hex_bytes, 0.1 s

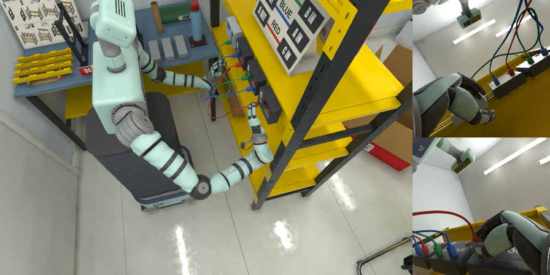R 149 761 584, 3 -9 100, -29 -95 -8, 8, tips 13 27 104, 17 49 104, 3 47 106. L 65 880 936, 88 -46 -13, 47 88 9, 34, tips 13 -16 104, 18 -62 105, 4 -62 105. Base. Camera 1829, -4 86 50, 100 5 0

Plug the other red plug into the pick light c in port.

7EE7FB80F800800800FFF80080080080080080080080080080080080080080080094C800800800800800800800800800800800800
